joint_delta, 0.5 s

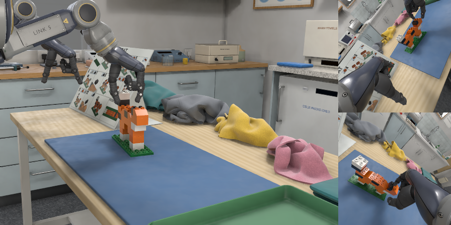R joints -91 71 69 95 -78 -75 10, 450 69 158, 0 0 -100, 99 -13 0, 24, tips 15 20 125, 15 74 125, 6 44 75, -10 40 66, -21 39 59. L joints 98 64 -64 111 88 -89 -24, 367 379 171, 0 0 -100, -87 50 1, 69, tips 15 12 123, 15 -101 125, 7 -43 74, -10 -40 66, -21 -39 59. Torso joints 536. Base. Camera 44 -829 338, 50 84 -22, 86 -51 2

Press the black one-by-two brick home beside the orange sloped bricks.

R496475516498521516510500t500500500i500500500m500500499r500500501l500500500 L499500500499500500500499t500500499i500496498m500500500r500500500l500500500 B500500500
